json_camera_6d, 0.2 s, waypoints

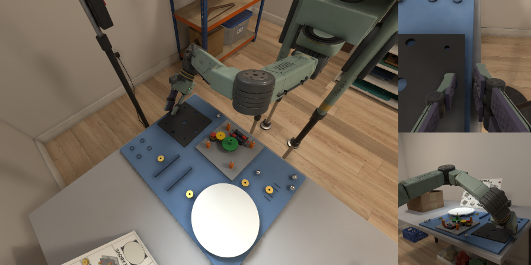R -121 -104 813, -45 82 35, -73 -56 39, 23. Base. Camera 666, -4 -52 -85
{"arm": {"position": [-0.121, -0.104, 0.813], "rotation": [-0.514, 0.084, -0.854, -0.733, -0.561, 0.386], "gripper": 0.023}, "base": [0.000, 0.000, 0.000]}

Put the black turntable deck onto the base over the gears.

{"arm": {"position": [-0.125, -0.106, 0.818], "rotation": [-0.517, 0.082, -0.852, -0.729, -0.563, 0.389], "gripper": 0.024}, "base": [-0.001, 0.000, 0.000]}
